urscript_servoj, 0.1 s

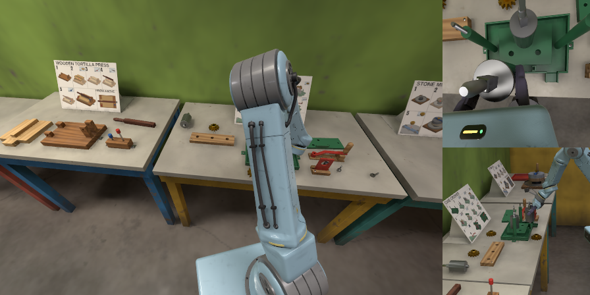R joints -13 33 -52 133 -48 -45 -113, 508 -193 153, 65 -14 -74, -20 -98 1, 55. Torso joints 506. Base. Camera 19 166 696, 69 -16 -71, -22 -97 0
servoj([-0.2356, 0.5702, -0.9005, 2.3155, -0.8386, -0.7784, -1.9786])
rq_move(59)
set_torso([0.506])
set_base([0.000, 0.000, 0.0000])

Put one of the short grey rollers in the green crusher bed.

servoj([-0.0383, 0.6430, -0.8394, 2.1741, -0.9787, -0.9293, -1.9082])
rq_move(93)
set_base([0.000, 0.000, -0.0002])
